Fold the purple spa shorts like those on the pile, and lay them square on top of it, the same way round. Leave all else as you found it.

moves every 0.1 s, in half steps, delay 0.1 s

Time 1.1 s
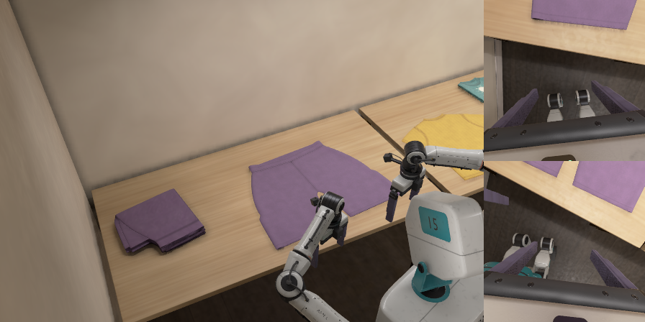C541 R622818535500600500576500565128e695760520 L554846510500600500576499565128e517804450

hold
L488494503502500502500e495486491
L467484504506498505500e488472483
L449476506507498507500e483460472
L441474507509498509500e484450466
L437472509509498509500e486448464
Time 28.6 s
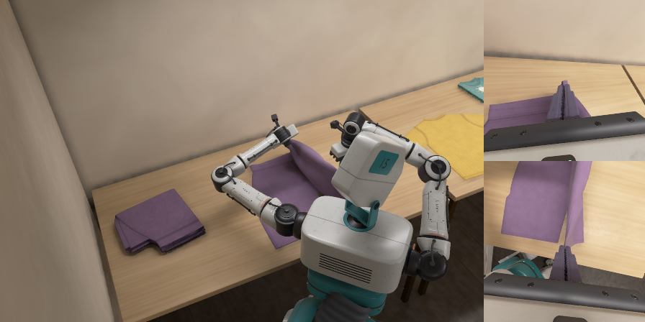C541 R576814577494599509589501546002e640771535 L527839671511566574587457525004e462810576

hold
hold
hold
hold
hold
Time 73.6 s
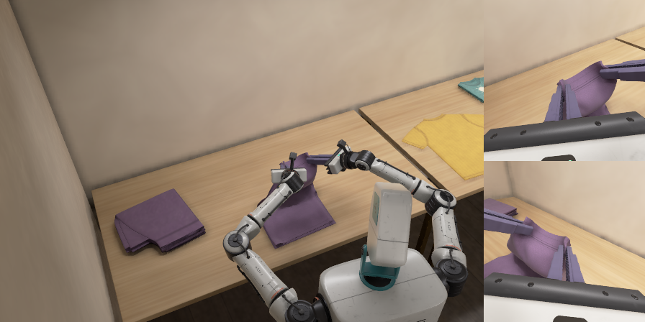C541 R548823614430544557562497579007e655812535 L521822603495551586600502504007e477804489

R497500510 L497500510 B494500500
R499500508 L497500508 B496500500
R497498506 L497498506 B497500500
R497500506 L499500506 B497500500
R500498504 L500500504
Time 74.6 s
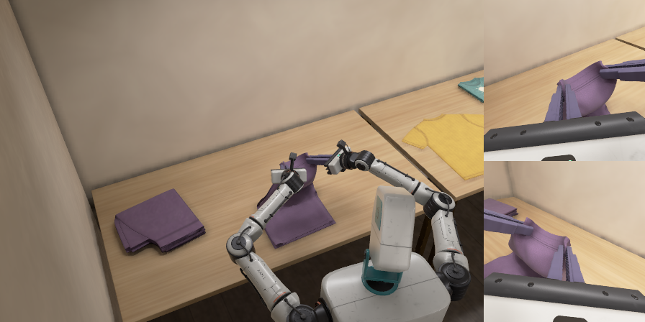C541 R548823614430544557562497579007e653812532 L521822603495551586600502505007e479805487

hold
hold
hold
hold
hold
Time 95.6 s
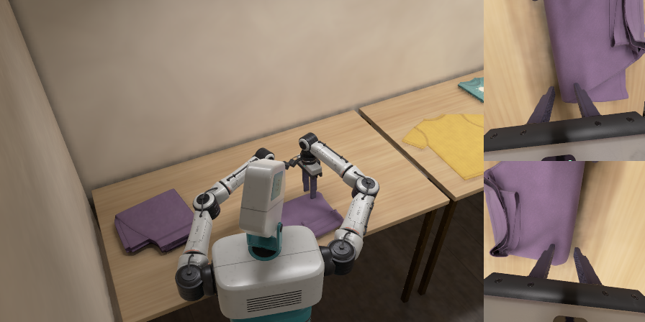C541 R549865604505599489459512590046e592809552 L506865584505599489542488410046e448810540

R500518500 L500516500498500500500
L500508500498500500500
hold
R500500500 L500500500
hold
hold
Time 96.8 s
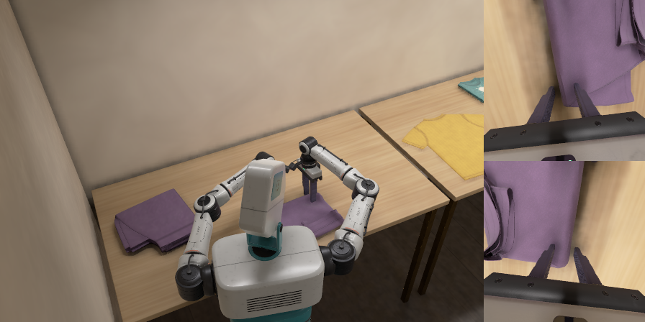C541 R550869604505599489459512590046e592811552 L506869584506599488542487410046e448812540

L500508500
hold
R502508498 L500508500
R502510498
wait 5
R500510498500500500495 L500508500500500502495
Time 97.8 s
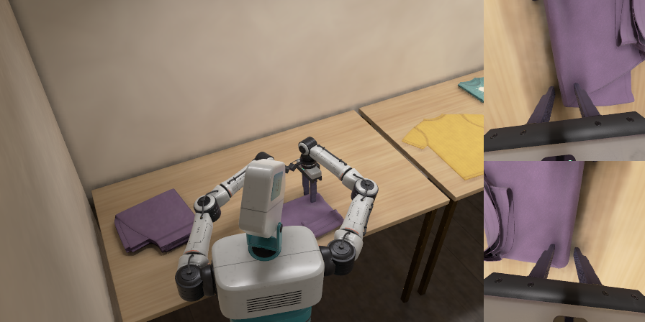C541 R550869604506599488459513590046e592811552 L506870584506599488542486410046e448812540

R502510496498500500500 L500508498498500500500
R503510494496500500491 L502508496498500500490
R503508494 L503508494498500500500
R505508494496500498486 L500508498498500500496
R502508498 L502508498
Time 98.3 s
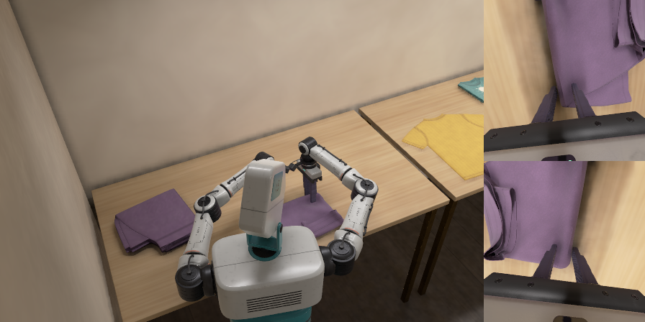C541 R550869602506599486459515590032e592812552 L506870583507599486541484410033e448812540

R502510498498500500494 L502508498498500500493
R502510496498500500500 L502508496496500500500
R502510496496500498495 L500508498496500500496
R502508496 L500508496
R504510496496500498493 L502508496498500500493
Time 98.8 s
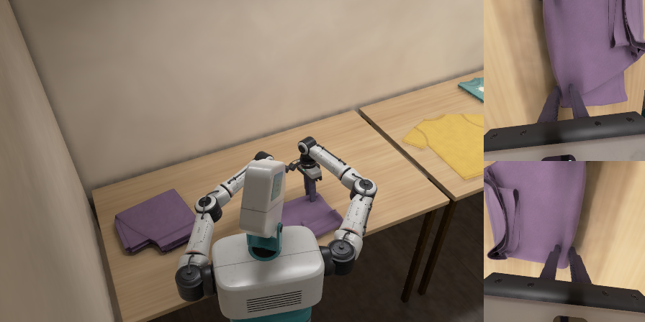C541 R550869602507598484459518589023e591811553 L507869582508598483541481411023e449813540

R505510494 L502508496496500500500
R505510494496500500494 L503510494496500500494
R505508494496500500500 L503508494496500500500
R505510494496500498494 L503508494496500500495
R505510494496500498500 L503508494
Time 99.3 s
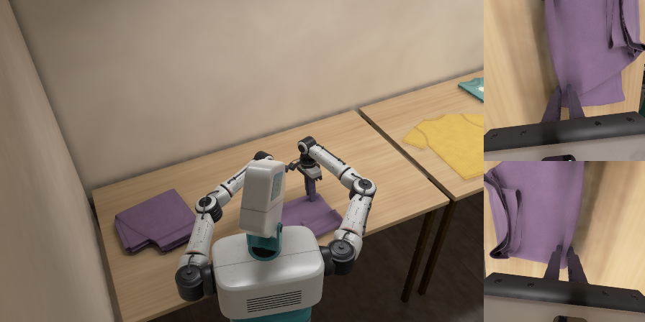C541 R551869601508598481459520589012e590811553 L507869581509598481541479411012e450813540

R507510495496500498494 L503510494496500500494
R507508495496500498494 L501508494496500500494
R504510496498500498495 L500510496498500500495
R504510498498500498495 L500510496498500502495
R504510498498500498495 L500510496498500502495
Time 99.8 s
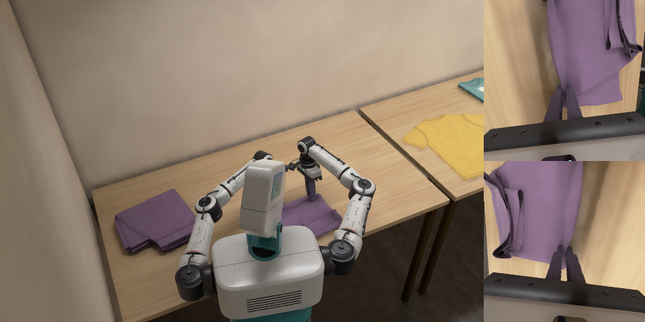C541 R551869600509597479459522588010e590811553 L508868581510597480541477412009e450813539

hold
L500510500
hold
hold
hold
R504502498 L500502496
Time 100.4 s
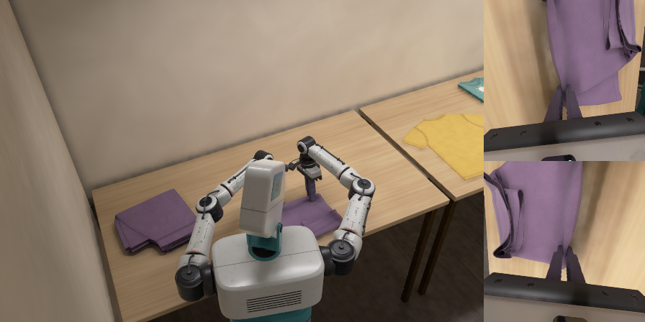C541 R551869600509597479459523588010e589811553 L508868581510597479541477412009e450813539

R504492496500500500500e506486497 L500492496
R504484496e506480497 L498486498
R504478498e502478498 L498480498500502500500
R502474498e502478496 L500476496
R502472498e500480498 L500476496
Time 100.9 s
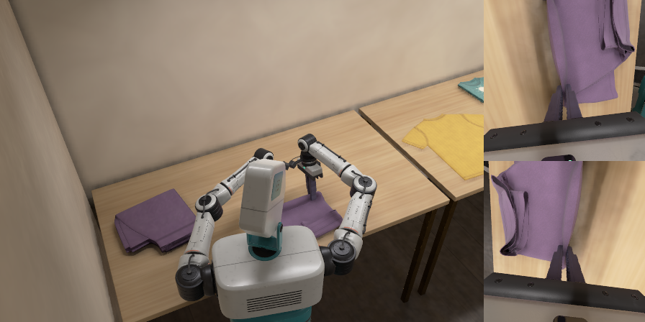C541 R552864599509597480459522588009e590807553 L508864580510597479540477411008e450810539

R502470498e500474496 L502474496500500502500
R502470498502500500500e505466493 L502472498
R502468498e503468494 L500470496502500500500
R500466498502500500500e503464490 L500468496502500500500
R500464496504500502500e507464489 L499464494504500502500e492466497
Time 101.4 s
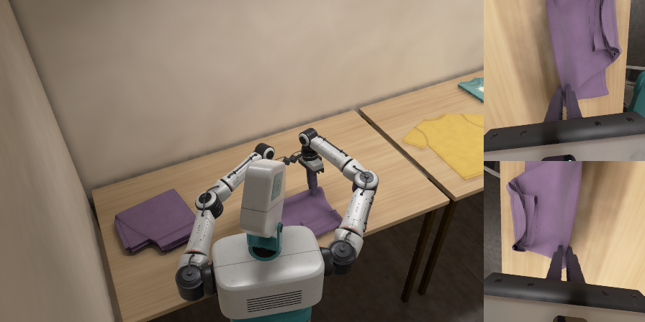C541 R552856599509598481459521589009e591800552 L508857579509598481540479411008e450807539

R501464494508500503500e515474488 L499462490507500505500e488462497
R501462492508502503500 L497460492509500505500e486464496
R499460492508502503500 L497460492508500503500e492462497
R497456492507500505500 L497458490508500503500e493462495
R497454492509500505500 L497456490507502505500e495468491
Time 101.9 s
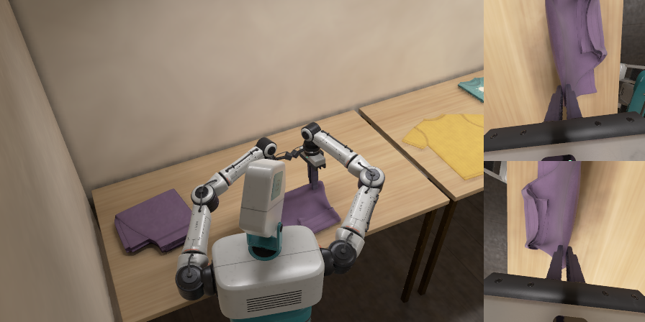C541 R552845597505599488459513590009e596792547 L508844577506599489541487410008e447795538

R497454490510500503500 L497456490507502505500e497462490
R495456487508500503500e514474483 L497456488507500505500e496456485
R495456487507502505500e512466479 L495454489509500505500
R494454485509502505500 L495454489510500503500
R494454483509500505500 L495454489510500503500e493464487
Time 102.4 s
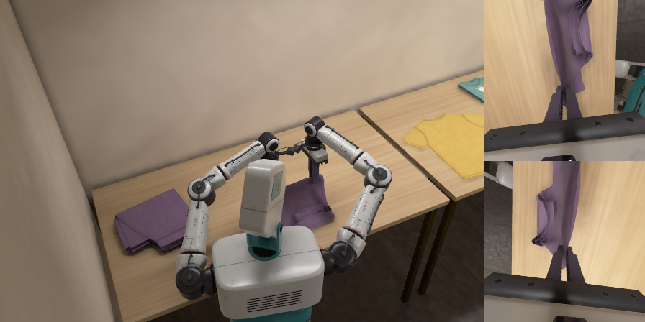C541 R551833594502600496459504591009e599787543 L507833574502600496541496409008e446787535

R494456483509500505500 L491456491509502505500e494454481
R494454483509502505500 L489454489509502505500e496458481
R492452485510502503500 L489452489507502505500e494466481
R490450483510502503500 L487452488509502505500e492462479
R488450481510502503500e506472481 L483452486509504505500e487458474
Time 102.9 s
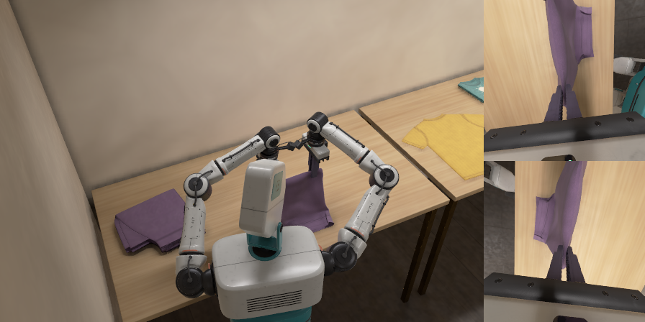C541 R549820589498600506460494591009e602782539 L505820571498600505539506408008e444776531

R488454481509504505500e505468476 L484456484509504505500e485462476
R486456480509504505500e504474478 L484458484510502503500e484468480
R484462478509502505500e504482484 L482464484509502505500e481466476
R480466478507502505500 L480468480507502505500e481462472
R476470477508504503500 L476470481506504503500e475470475
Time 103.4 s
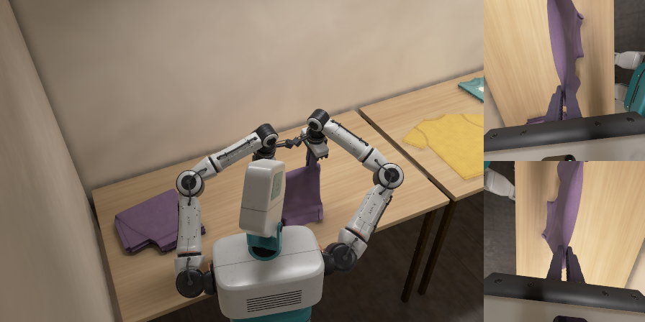C541 R545809583494599515463484591009e604775534 L500809567494599515536516408008e440766525

R472474479506506501500 L472474483506506503500
R468476478504508500500 L465476486504506502500
R462478478504508502500 L461476488504508502500e462482478
R458480477504508502500 L453478487504508502500e455478471
R456480477504506502500 L449478486504508502500e451484474
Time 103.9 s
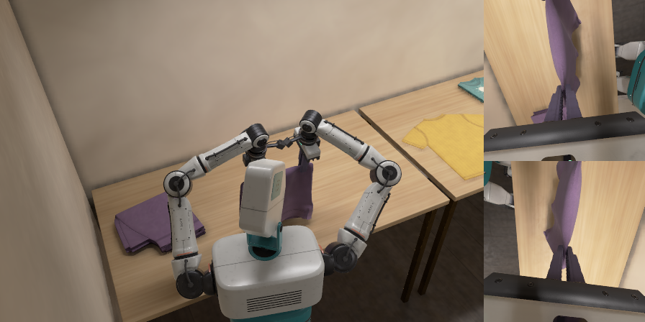C541 R535801577494598521470479593009e599769532 L489802562493598520530522407008e429758517

R453482475504506502500 L447482490502508500500e448494480
R451484472504508500500 L445486490502508502500e448500482
R451488474504508500500 L445492488504506502500e448504482
R451492474502508502500 L447494486504506502500e448504478
R453496475502508502500 L449496488502508502500e451500472
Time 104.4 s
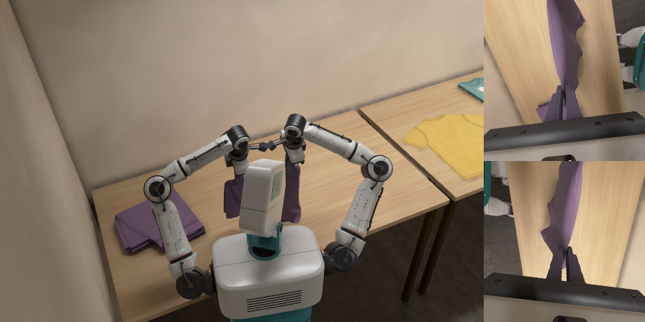C541 R521798569494597524476475594009e591763533 L475798559494597524523525406008e414758512

R452498476502508500500 L449498490500508502500e453496467
R450500478502508500500 L447498490500508502500e453502471
R448500482500508502500 L445500492500510502500e452512476
R447500484500510502500 L446498494502510500500
R449498484502510500500 L446496496502508500500
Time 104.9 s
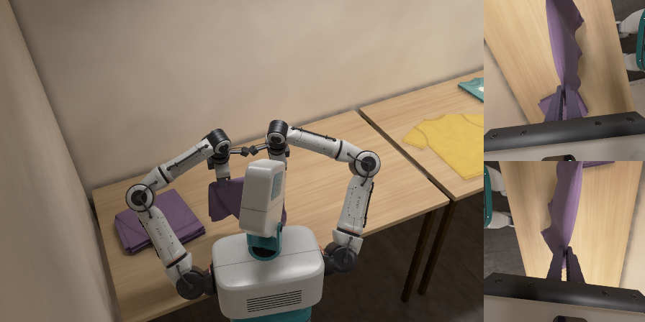C541 R508798564496597525483475595009e582759533 L461798557496597525516525405008e404759506

R450498482502508500500e454480495 L444498496500508502500
R450500482502506500500e455482493 L446498496500508502500
R450500482502506500500e454486495 L448500494500508500500
R450500482500508500500e452488495 L450500494502506500500
R451500484500508502500e455490493 L450500494502506502500
